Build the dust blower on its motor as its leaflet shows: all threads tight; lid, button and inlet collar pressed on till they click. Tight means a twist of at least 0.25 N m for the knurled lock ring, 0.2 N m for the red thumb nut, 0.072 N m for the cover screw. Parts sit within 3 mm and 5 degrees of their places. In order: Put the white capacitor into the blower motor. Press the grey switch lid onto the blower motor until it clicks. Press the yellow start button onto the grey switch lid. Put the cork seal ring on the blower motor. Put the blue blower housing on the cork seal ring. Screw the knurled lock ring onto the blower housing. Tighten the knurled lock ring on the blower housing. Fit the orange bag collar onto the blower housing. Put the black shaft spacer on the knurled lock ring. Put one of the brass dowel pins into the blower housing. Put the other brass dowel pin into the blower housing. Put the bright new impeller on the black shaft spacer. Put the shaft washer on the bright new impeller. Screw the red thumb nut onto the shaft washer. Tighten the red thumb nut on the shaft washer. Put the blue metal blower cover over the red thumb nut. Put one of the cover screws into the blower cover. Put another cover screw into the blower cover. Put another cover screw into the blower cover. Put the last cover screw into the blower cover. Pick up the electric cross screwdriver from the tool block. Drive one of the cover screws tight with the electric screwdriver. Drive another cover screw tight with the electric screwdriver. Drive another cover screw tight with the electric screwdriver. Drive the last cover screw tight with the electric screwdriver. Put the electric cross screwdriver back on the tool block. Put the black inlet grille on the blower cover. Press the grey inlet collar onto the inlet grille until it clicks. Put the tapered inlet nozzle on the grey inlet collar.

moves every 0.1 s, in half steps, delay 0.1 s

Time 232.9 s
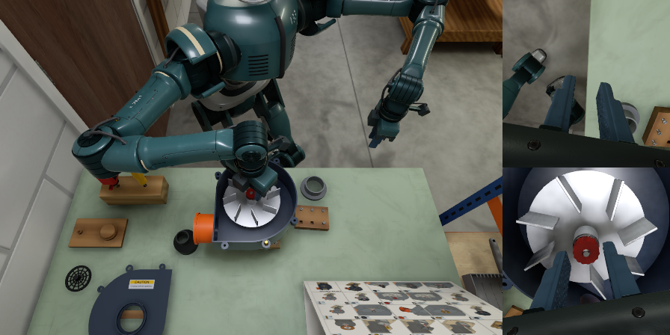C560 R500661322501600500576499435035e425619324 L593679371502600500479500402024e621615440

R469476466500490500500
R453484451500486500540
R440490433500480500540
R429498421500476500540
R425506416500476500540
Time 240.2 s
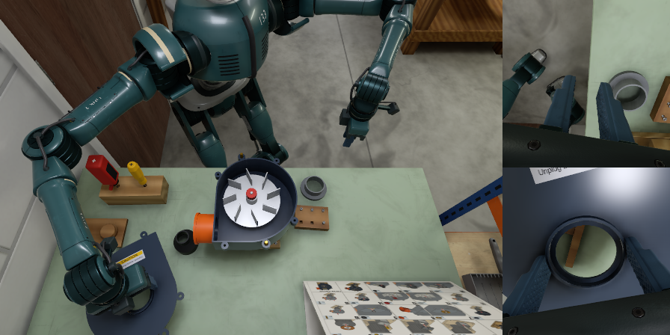C560 R433678266500600500585500553077e395625330 L574679372502600500480500402024e601615442

R548414541502450499500
R547420540502450499500
R548432537500450500500
R547446540500450500500e513482494
R546462542502448499500
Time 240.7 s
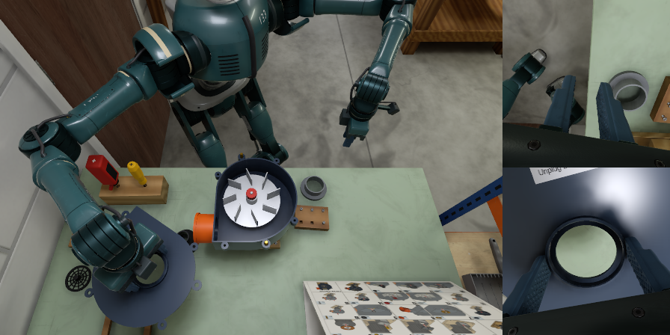C560 R445656277500600501550500587077e397622329 L574679372502600500480500402024e601615442

R546476540502446499500
R546486540500448500500
R546494540500448500500
R546498540500446500500
R545498539500448500500
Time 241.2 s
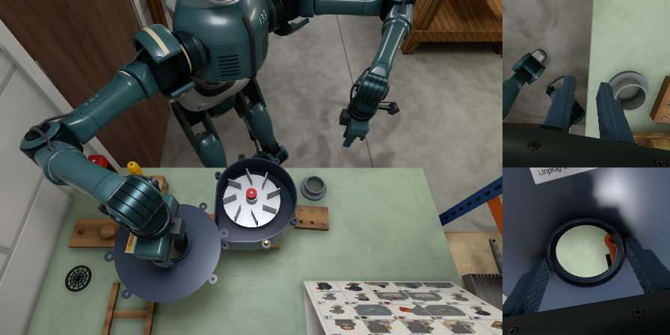C560 R458650287499600501501499600077e400619327 L574679372502600500480500402024e601615442

R547496540501448502500
R548496541501448502500
R550496545500446500500
R550496545500446500500
R548494541500446500500e530486488
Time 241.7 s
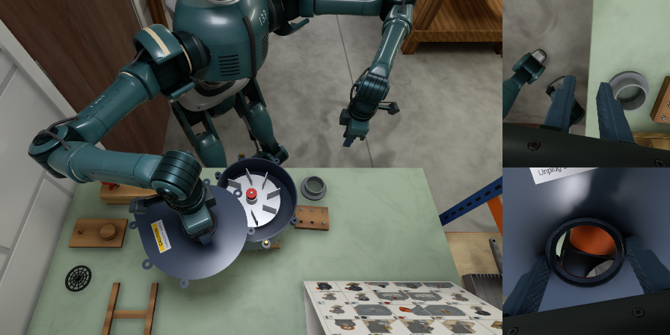C560 R472650298499600500451499587077e406618323 L574679372502600500480500402024e601615442

R550496541500448500500
R552496540500448500500
R551496538502448499500
R550496536502446499500
R548500537500446500500
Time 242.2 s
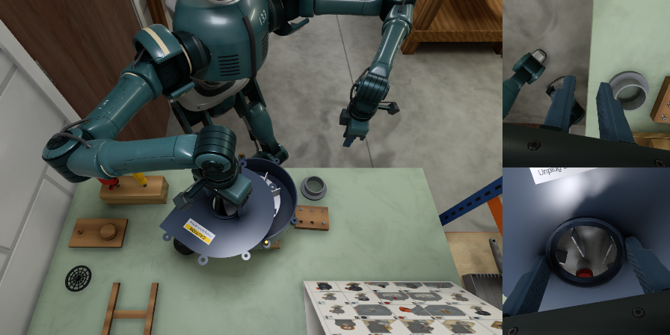C560 R486649309499600500414499551077e416616320 L574679372502600500480500402024e601615442

R545504539500450500500
R539510535499456498500
R531516528499464498500
R522518518500476500500
R511514510500486500500
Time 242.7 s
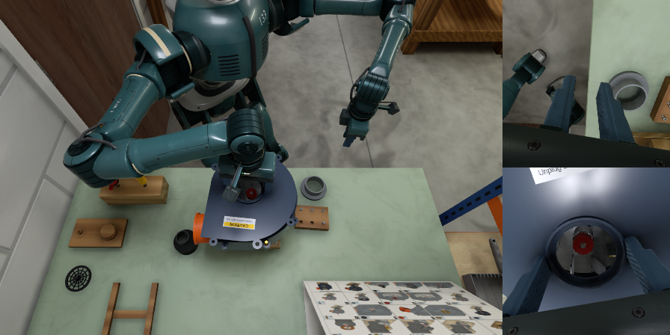C560 R499652318499600499400499508077e426616317 L574679372502600500480500402024e601615442

R504512505500494500500
R501508502
R500504500
hold
hold
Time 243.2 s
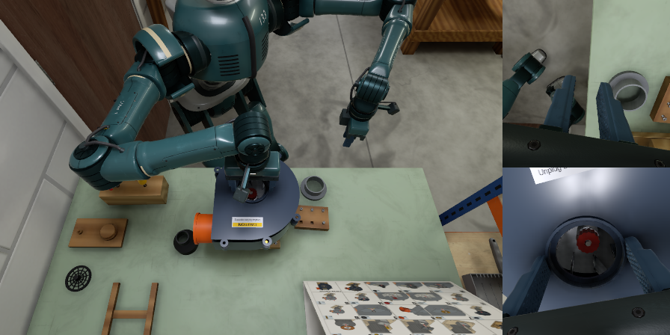C560 R500655320499600500400499501077e427618317 L574679372502600500480500402024e601615442

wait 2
R498500501
R499502503497498499500
R499506503
R499510503500500500500
R498510501
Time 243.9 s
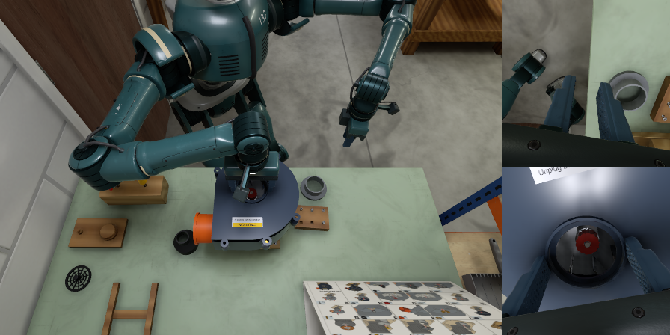C560 R500656320499600499400499501077e427618317 L574679372502600500480500402024e601615442

R498510501
R498510501
R498510501e498498501
R500508500e498496501
R502506499
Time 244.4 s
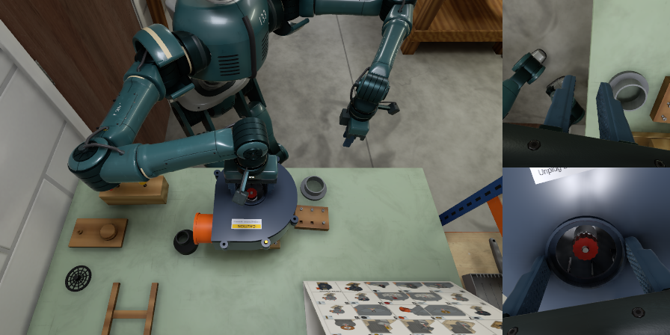C560 R500660320499600499400499501077e426619317 L574679372502600500480500402024e601615442

R500510500
R500510500
R500498500
hold
hold
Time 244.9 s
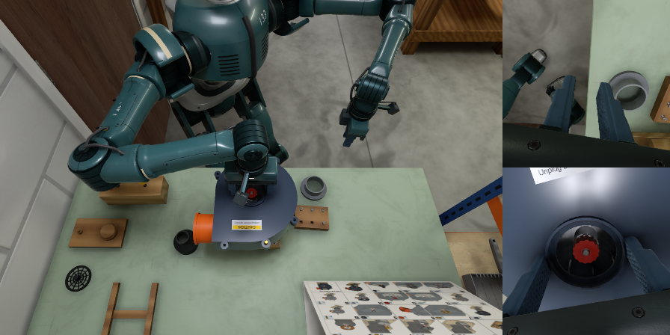C560 R500661320499600499400499501077e426619317 L574679372502600500480500402024e601615442

hold
hold
hold
R502498499500500500514 L512504501
R502500499500500500510 L527508501
R500500500 L548518499
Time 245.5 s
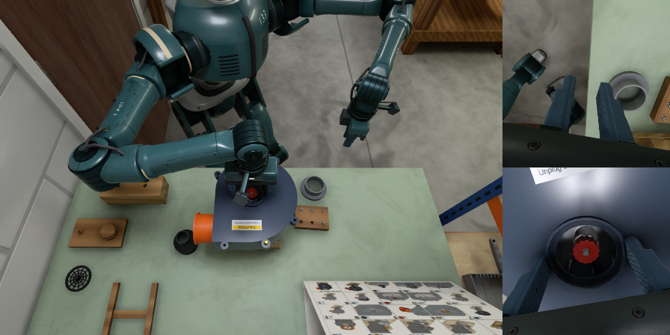C560 R500661320499600499400499501082e426619317 L574680372502600500480500402024e601615442

L565526496
L583538498
L595546500
R500498500 L588544503
R500492500 L572536503
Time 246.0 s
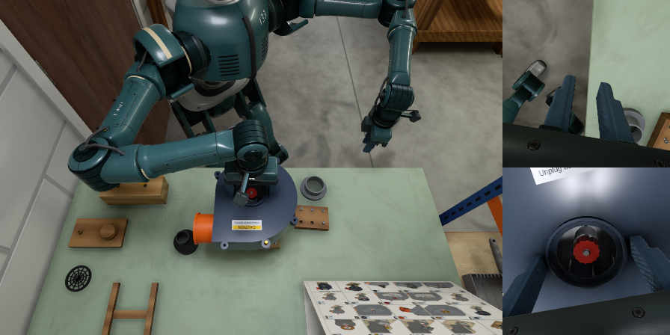C560 R500661320499600499400499501087e426619317 L594688371501600500480500402024e603620445

R500486500 L550532503
R503482501 L528528502
R506478508 L512518501
R513472518500502500500 L504512500
R530472535500506500500
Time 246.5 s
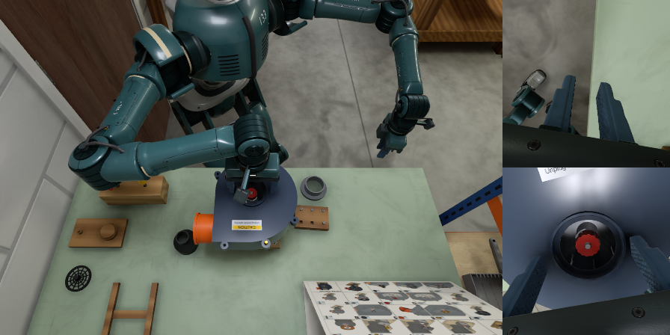C560 R501657321499600499400499501087e427618317 L606696372502600500480500402024e603625446

R546478551500508500460
R563486568500510500460
R572494579500512500460
R576506581500512500460e593482509
R573522576500512500460
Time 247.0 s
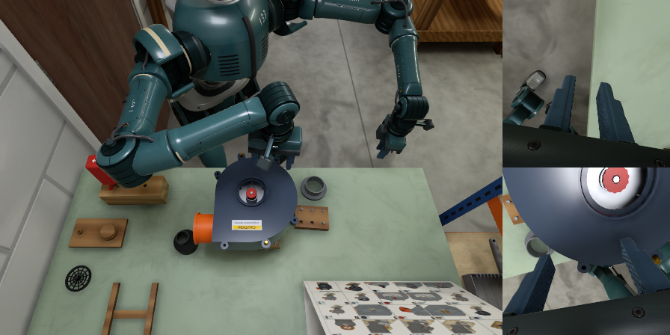C560 R514652336499600499400499509065e444614316 L606697372502600500480500402024e603625446

R568540570502512499468
R564556565502510499500
R560570562499510498500
R557578559499510498500
R554586563502508499500
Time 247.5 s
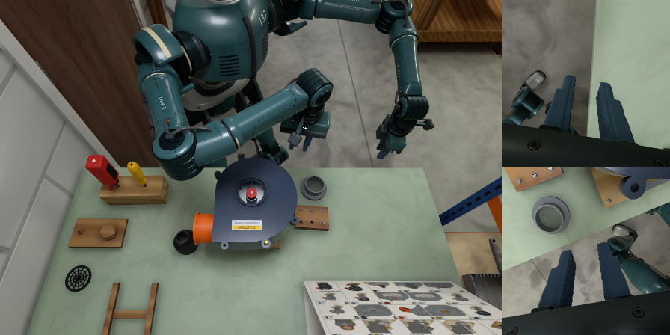C560 R533664355498600499402499520024e468616321 L606697372502600500480500402024e603625446

R552590564502508499500
R551590562499508498500
R552586559499508498500
R551586556501510497500
R548588550501508497500
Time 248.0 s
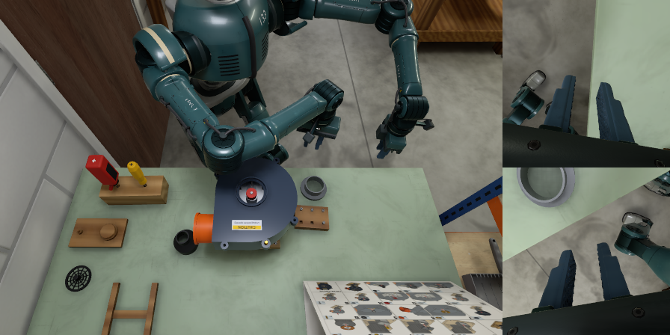C560 R548688373498600499404498528024e487628331 L606697372502600500480500402024e603625446

R542582542499506498500
R535572532499506498500
R525556519
R517540512
R509524505
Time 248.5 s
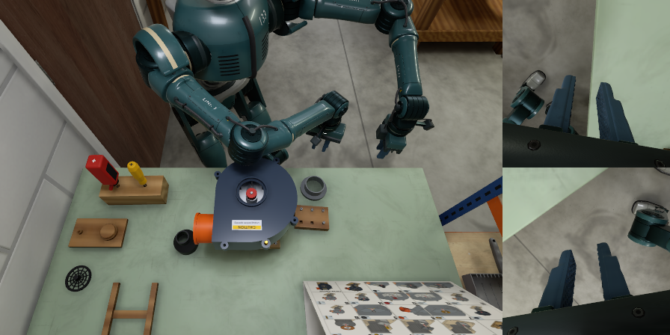C560 R558708383499600499406499534024e498639343 L606697372502600500480500402024e603625446

R504512500
hold
hold
hold
R500496500500502500500 L500498500
R500488500e502482499 L500488500e499482498
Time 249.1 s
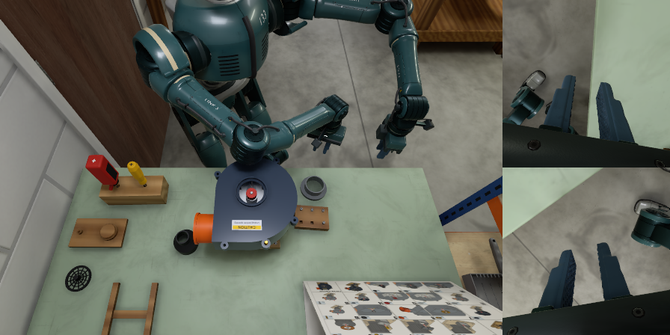C560 R560712384499600499406500534024e499641344 L606697372502600500480500402024e603625446

R500474500e502470499 L500474500e499470498
R500462500e500466500 L500462500e500466500
R500454500e500460500 L500454500e501460502
R500456500e500456500 L500456500e500458500
R500458500e500456500 L500456500e500458500
